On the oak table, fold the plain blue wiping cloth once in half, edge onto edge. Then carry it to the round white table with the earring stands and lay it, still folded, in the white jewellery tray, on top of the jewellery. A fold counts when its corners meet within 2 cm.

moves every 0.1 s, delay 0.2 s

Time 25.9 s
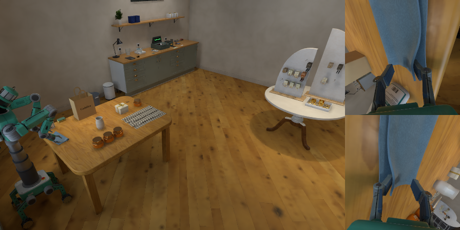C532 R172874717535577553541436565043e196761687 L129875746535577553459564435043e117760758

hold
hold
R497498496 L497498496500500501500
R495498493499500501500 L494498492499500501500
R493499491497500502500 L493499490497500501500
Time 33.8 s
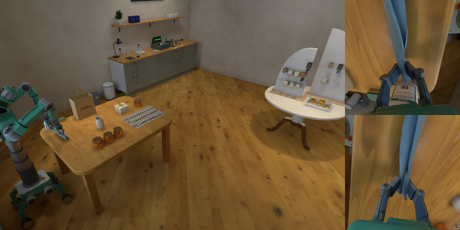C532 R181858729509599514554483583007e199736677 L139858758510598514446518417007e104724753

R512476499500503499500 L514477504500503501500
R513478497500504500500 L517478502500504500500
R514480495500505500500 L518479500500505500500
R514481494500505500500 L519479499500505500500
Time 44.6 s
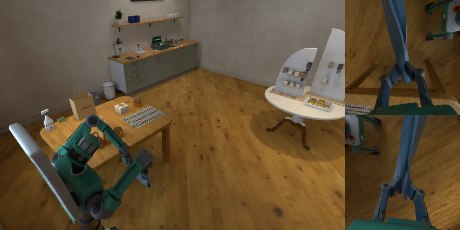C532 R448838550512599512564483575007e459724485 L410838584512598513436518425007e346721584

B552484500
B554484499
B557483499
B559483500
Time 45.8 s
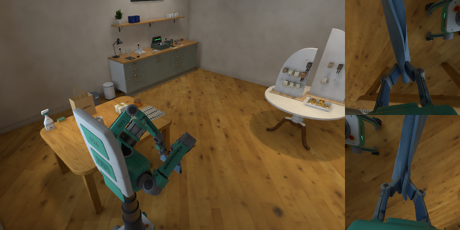C532 R521838594512599512564483575007e533724530 L483838628511598513436517425007e421721629

B571479500
B571479499
B572479499
B572479500
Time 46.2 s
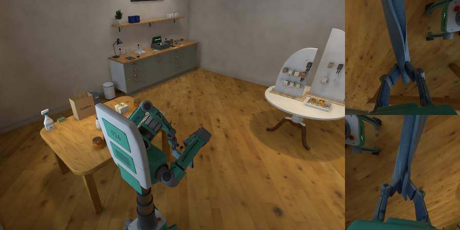C532 R549838611512599512564483575007e561724547 L511838645511598513436517425007e449721646

B573478500
B573478499
B572478499
B572479500
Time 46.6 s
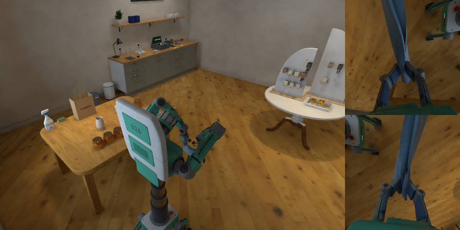C532 R574838626512599512564483575007e583724560 L536838660512598513436517425007e470721659

B573479500
B572479500
B571479500
B569479499
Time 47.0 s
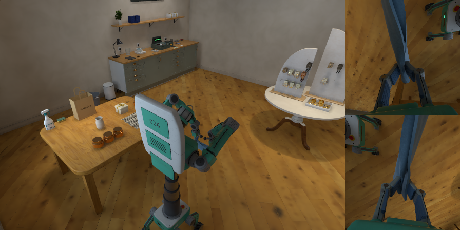C532 R606838645512599512564483575007e618724581 L568838680511598513436517425007e506721681

B569479499
B568480500
B567480500
B565480499
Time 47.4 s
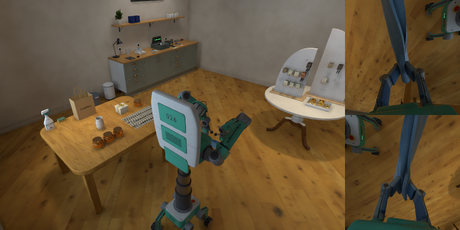C532 R630838659512599512564483575007e639724593 L592838694512598513436518425007e527721693

B564481500
B562482500
B560482500
B559483500
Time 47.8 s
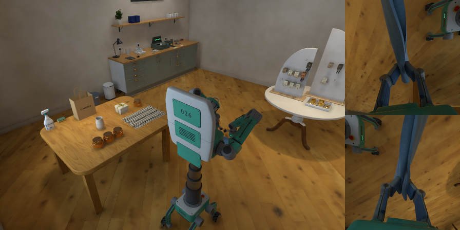C532 R659838676512599512564483575007e671724612 L621838711511598513436517426007e559721712

B556483499
B554484499
B552485500
B550485500
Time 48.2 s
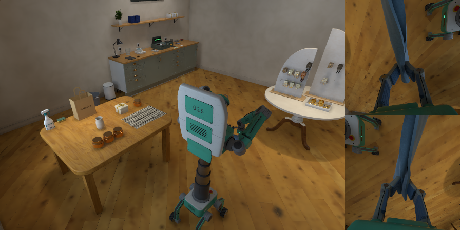C532 R679838688512599512564483575007e688724623 L641838723511598513435517426007e576721722

B547486500
B544487500
B542487499
B539488499
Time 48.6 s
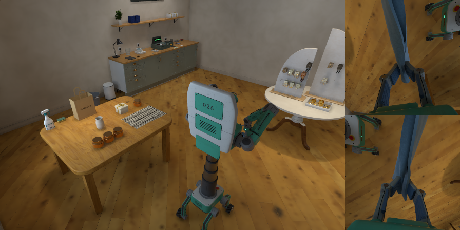C532 R700838701511599512564483575007e712724637 L662838736511598513435517426007e600721737

B536489500
B533490500
B531491500
B527492500
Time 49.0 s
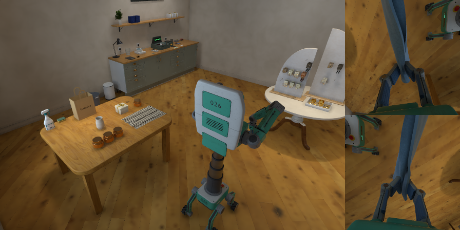C532 R713838709512599512564483575007e723724643 L676838743511598513435517426007e611721744

B524493500
B521494500
B518495500
B515496500
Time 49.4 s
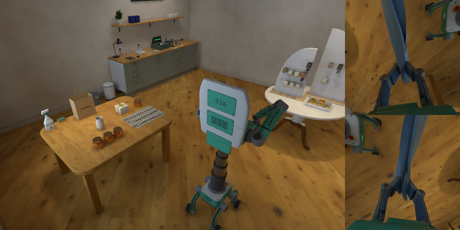C532 R724838715512599512564483575007e734724650 L686838749511598513435517426007e622721750

B512496500
B508497500
B504499500
L498498499 B502500500
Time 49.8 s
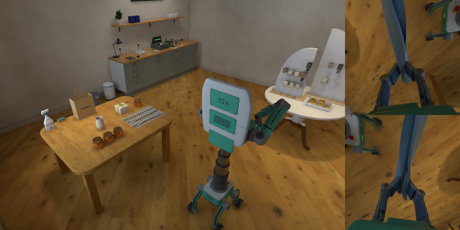C532 R730838718512599512564483575007e741724654 L692838753511598513435517426007e629721754

B502499500
B505498500
B508498500
B511497500
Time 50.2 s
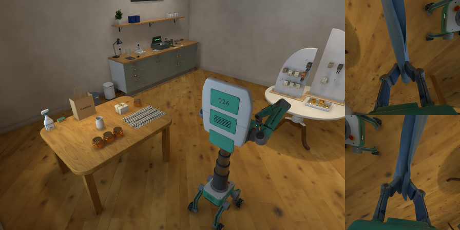C532 R730838719512599512564483575007e742724655 L692838753512598513435518426007e630721755

B514495500
B518494500
B521494500
B524493500
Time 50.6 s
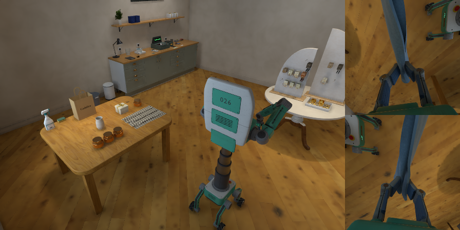C532 R736838722512599512564483575007e748724658 L698838757512598513435518426007e636721758

B526492500
B529491500
B533490500
B536489500
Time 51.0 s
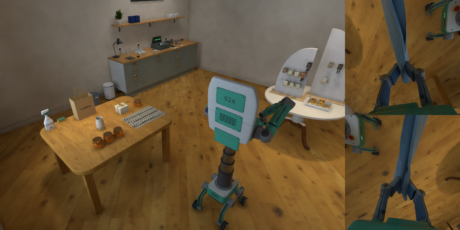C532 R745838727512599512564483575007e755724663 L707838762512598513435517426007e643721763

B538489500
B541488500
B544487500
B546486500
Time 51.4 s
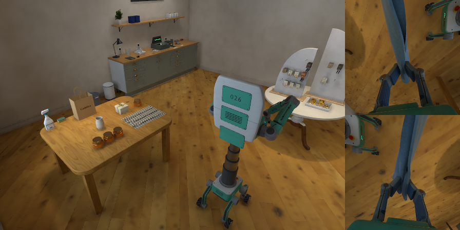C532 R759838736512599512564483575007e769724671 L721838771512598513435517426007e657721771

B549485500
B551485500
B553484501
B555483501
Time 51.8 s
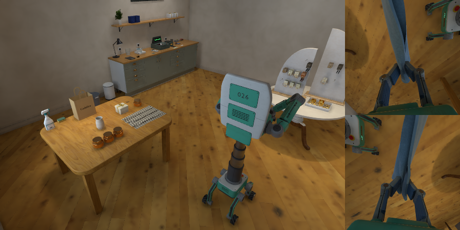C532 R778838747512599512564483575007e787724681 L740838782512598513435518426007e675721782

B558483500
B560482500
B561481500
B562481500
